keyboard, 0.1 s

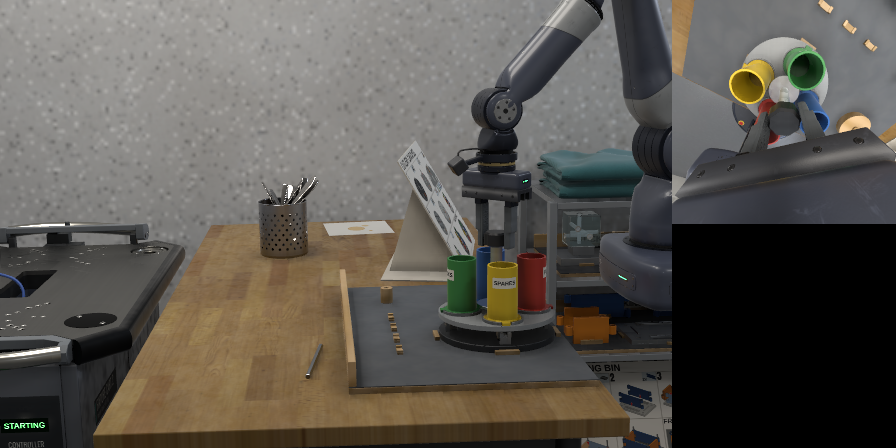R 265 352 1662, 0 100 0, -75 0 66, 41. Base. Camera 534, -1 19 98, 100 3 0

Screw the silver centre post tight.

> d1 s1 e8 x3
